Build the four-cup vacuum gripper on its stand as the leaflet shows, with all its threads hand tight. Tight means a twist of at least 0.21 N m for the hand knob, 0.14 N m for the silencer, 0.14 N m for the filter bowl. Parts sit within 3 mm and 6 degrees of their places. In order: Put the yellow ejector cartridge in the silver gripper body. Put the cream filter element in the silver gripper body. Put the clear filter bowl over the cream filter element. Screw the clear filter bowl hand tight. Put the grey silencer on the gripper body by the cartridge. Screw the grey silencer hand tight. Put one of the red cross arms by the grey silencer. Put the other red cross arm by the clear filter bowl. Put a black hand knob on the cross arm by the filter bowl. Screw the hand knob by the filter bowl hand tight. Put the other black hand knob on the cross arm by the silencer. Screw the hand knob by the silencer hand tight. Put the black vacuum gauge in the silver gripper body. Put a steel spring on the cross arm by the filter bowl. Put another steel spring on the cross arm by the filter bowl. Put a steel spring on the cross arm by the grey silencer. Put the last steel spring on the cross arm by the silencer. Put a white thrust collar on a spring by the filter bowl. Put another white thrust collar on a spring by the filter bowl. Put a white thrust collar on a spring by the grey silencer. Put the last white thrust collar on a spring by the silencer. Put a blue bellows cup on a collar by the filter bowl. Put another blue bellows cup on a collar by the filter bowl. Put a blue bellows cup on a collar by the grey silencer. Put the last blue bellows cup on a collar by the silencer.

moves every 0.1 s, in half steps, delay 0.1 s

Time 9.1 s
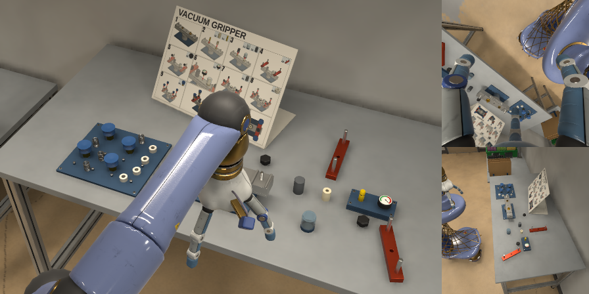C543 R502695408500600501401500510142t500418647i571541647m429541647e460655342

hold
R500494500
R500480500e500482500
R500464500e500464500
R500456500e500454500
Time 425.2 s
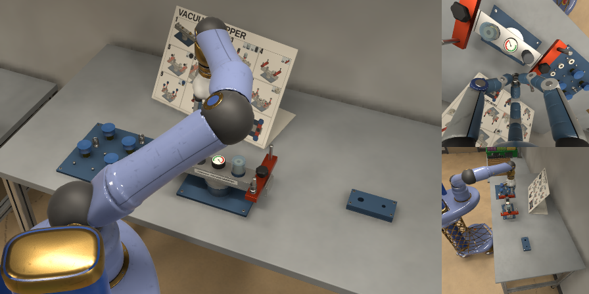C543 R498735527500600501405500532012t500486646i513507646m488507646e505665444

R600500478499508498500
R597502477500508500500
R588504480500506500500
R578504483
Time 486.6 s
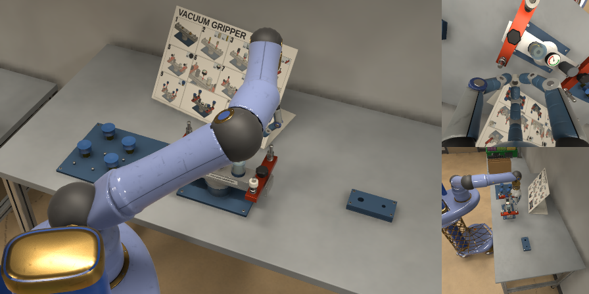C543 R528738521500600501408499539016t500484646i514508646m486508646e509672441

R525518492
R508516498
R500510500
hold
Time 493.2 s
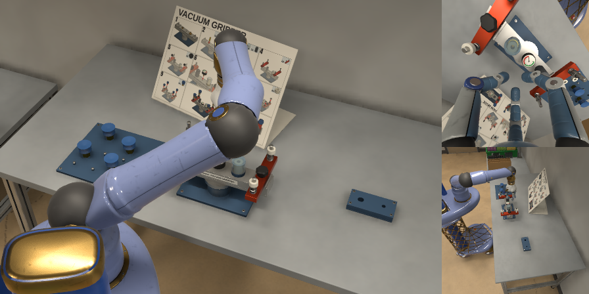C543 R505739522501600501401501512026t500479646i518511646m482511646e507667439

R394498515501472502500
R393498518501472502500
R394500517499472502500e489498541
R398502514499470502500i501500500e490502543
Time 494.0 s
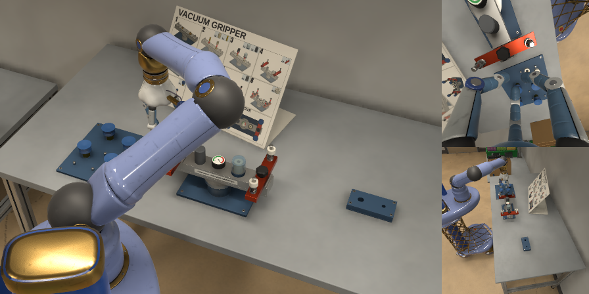C543 R460741528501600501404501471023t500480646i517510646m483509646e501664455

R428558509501474502500
R445578506501478502500
R464592505501486502500i501500500
R476596505
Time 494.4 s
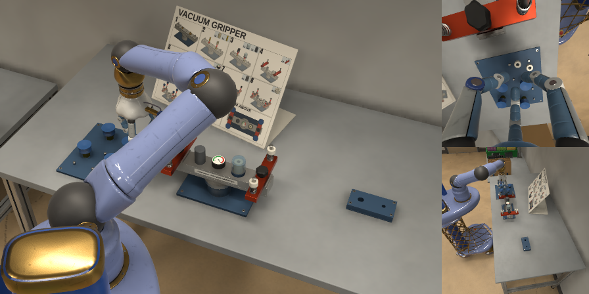C543 R446755529501600500411501454025t500480647i518510647m482510647e498669467

R488590502
R494580500
R499556498
R499534498
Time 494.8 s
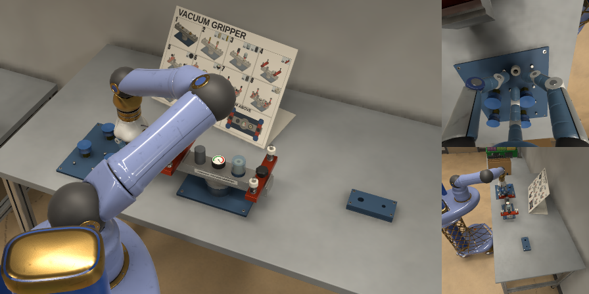C543 R443773530500600500412500453025t500480647i518510646m482510647e497677476

R502516499
hold
hold
hold
R500502500
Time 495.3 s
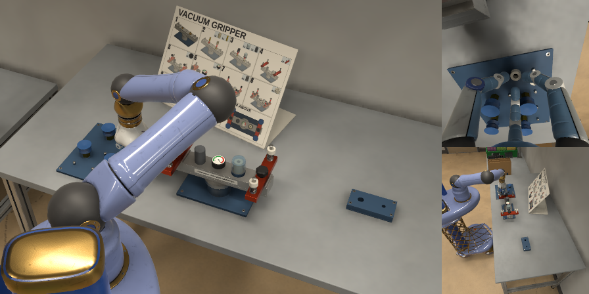C543 R444776530500600501411500454025t500480647i518510646m482510647e498680477

R500506500
R502508499
R502510499
R500510500
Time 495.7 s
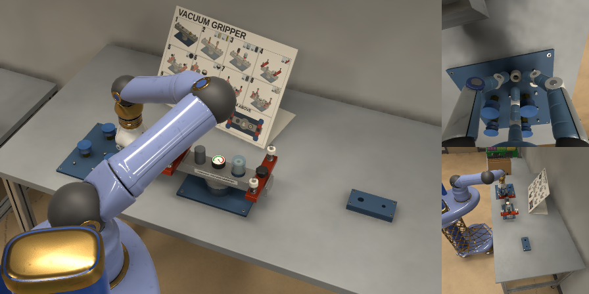C543 R444777530500600501411500454025t500480647i518510646m482510647e498680477

R500510500
R500510500e503512503
R500512500
R500510500
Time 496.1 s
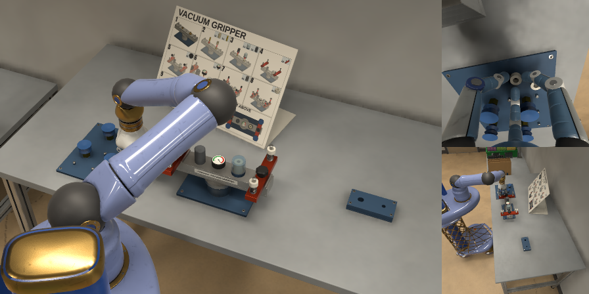C543 R444780530500600501411500454025t500480647i518510646m482510647e498682478

hold
R501502498
R501502498
R500504500
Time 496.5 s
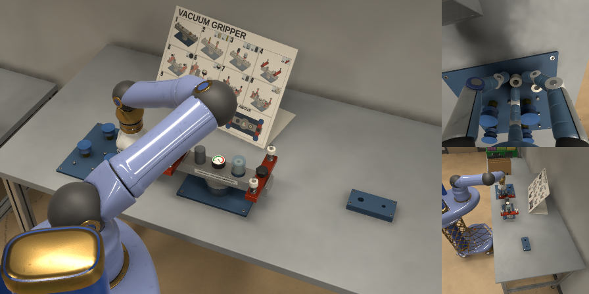C543 R444781530500600501411500454025t500480647i518510646m482510647e498683478

hold
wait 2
Rt500506500i496498500m505498500
hold
Rt500506500i496498500m505497500
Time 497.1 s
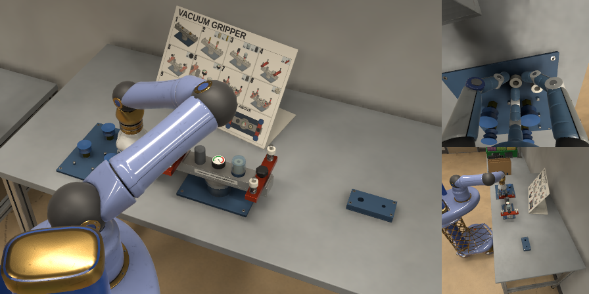C543 R444781530500600501411500454023t500481647i518510646m482510647e498683478

Rt500502500i499500500m501499500
Rt500504498i495497498m505497497
Rt500507496i491495495m510494494
Rt500509495i488493494m512493493
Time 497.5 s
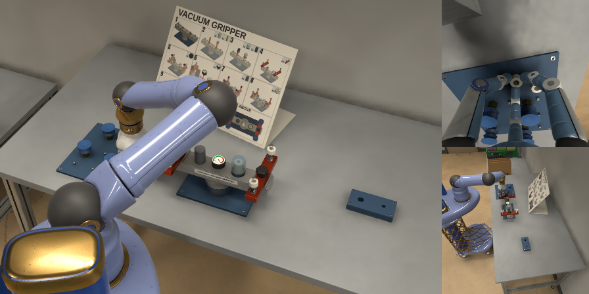C543 R444781530500600501411500454017t500485647i515509647m485509647e498683478

Ri489494494
hold
hold
hold
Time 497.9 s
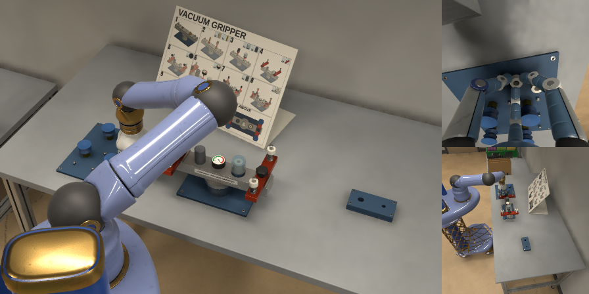C543 R444781530500600501411500454015t500485646i515508646m486508646e498683478

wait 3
R500496500
R500490500
R500478500
R499468498
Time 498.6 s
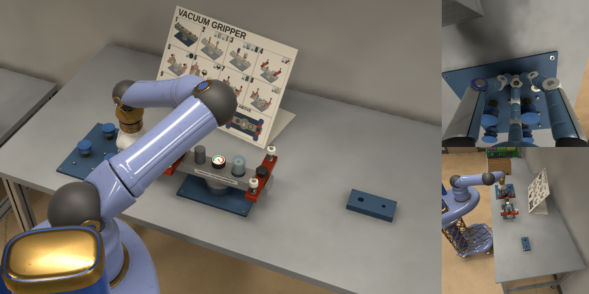C543 R444780530500600501411500454015t500485646i515508646m486508646e498683478

R499456498
R499448498
R502440501500506500500
R506436505500514500500
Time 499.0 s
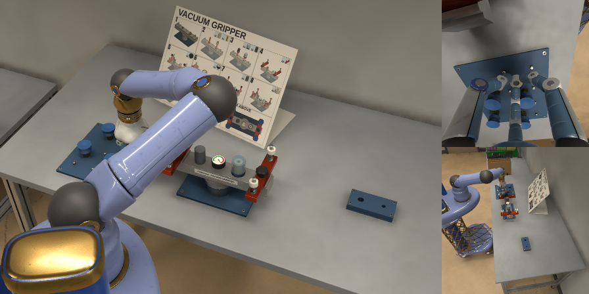C543 R444770529500600501411500454015t500485646i515508646m486508646e498678475

R510434505498524501500
R514434504498532501500
R518434505500534500500
R521436506500534500500
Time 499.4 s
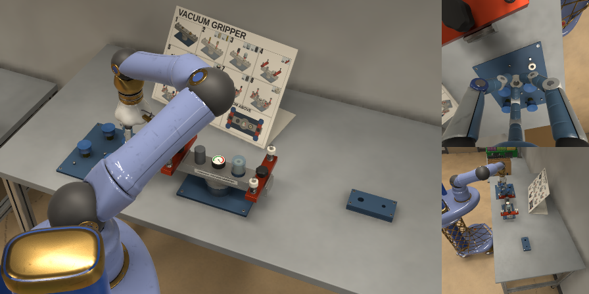C543 R446756531500600501404500472015t500485646i515508646m486508646e497670470

R528438508498534501500
R535442510498534501500e497480478
R544452514500534500500
R553464515500534500500
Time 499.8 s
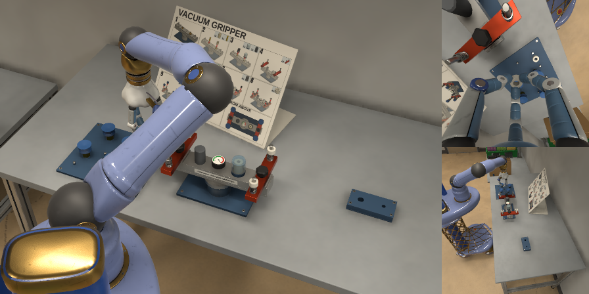C543 R453743533500600501400500496015t500485646i515508646m486508646e496663464

R560476517499534498500
R563486516499534498500
R566492518500534500500
R566496518500534500500
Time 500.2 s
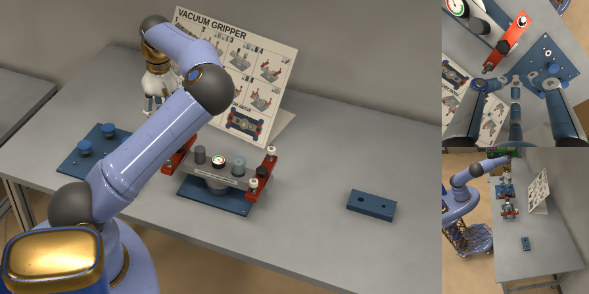C543 R466739536500600500402500521015t500485646i515508646m486508646e496662461

R562502517499528498500i489496494
R555506515499520498500
R543512512
R530516508
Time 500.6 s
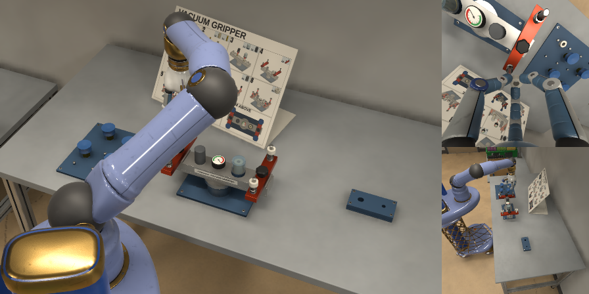C543 R479739540500600500408500539015t500486646i514508646m486508646e497663461

R514516504502500499500
R504512501
R500506500
hold
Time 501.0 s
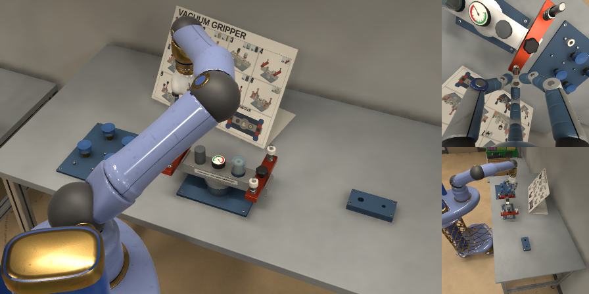C543 R482742541500600500408500539015t500486646i514508645m486508646e499665461

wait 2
R500500500
R500502500
R499504498
R500506500
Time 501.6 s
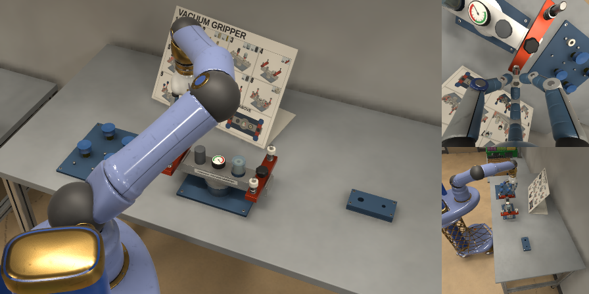C543 R482743541500600501408500539015t500486646i514508645m486508646e499665461

R500508500
R500508500
R499506498
R500506500
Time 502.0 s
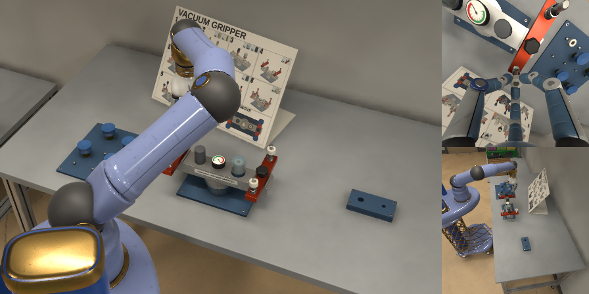C543 R482744541500600501408500539015t500486646i514508645m486508646e499666461

R500506500i490495496m512494494
R500506500
R499506498
R500506500
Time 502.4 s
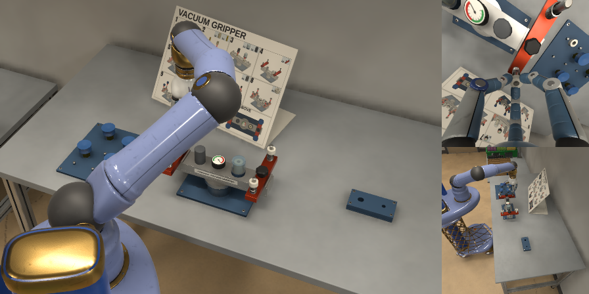C543 R482746541500600501408500539015t500486646i515509646m486509646e499667461

R500506500
R500506500
R500508500
R498508501
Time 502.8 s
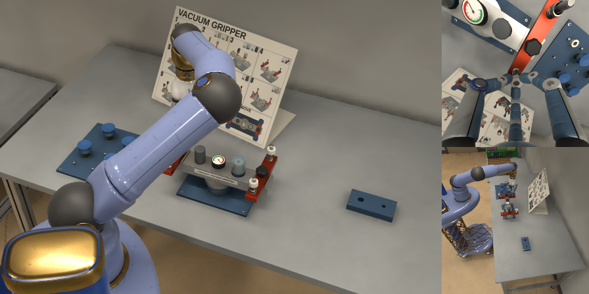C543 R482747541500600501408500539015t500486646i515508646m486509646e500667462

R498506501
R500504500
R500504500
R498504501
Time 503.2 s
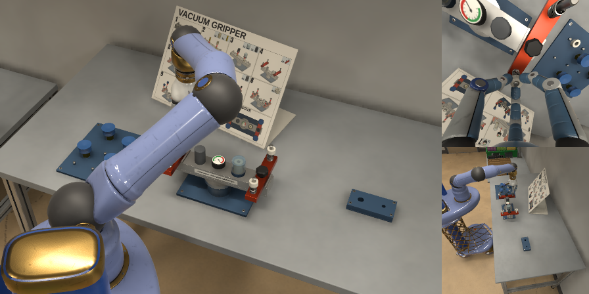C543 R481748541500600501408500539015t500486646i515508646m486509646e500668462

R498504501
R500504500
R500504500
R500504500
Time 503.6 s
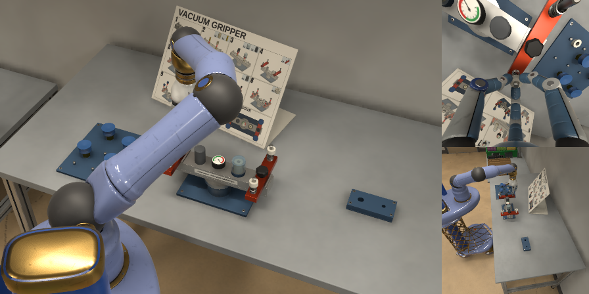C543 R481749541500600501408500539015t500486646i515508646m486509646e500668462

R500504500
R500504500t500507497i489496495
R500504500
R500504500
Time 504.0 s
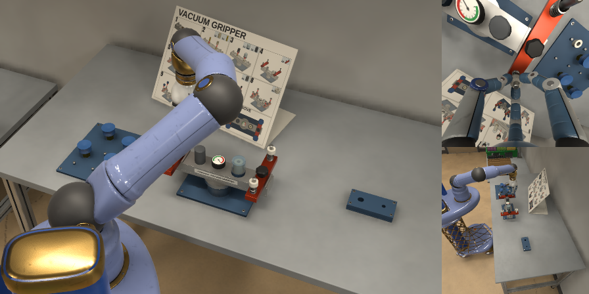C543 R481750541500600501408500539015t500486646i515508646m486509646e500668462

R500504500
R500500500
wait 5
Rt500504498i493498497m507496497
Rt500501500i499500500m501499500
Rt500499500i501500500m499500500
Rt500498500i501501500m499501500
Rt500498500i502501500m499501500
Rt500497500m498501500
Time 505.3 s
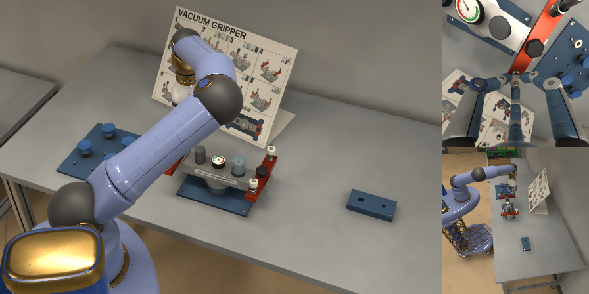C543 R481750541500600501408500539019t500483646i516509646m484509647e500668462

Rt500497500i503502500m497502500
Rt500497500i501501500m498501500
hold
Rt500498500
R500498500
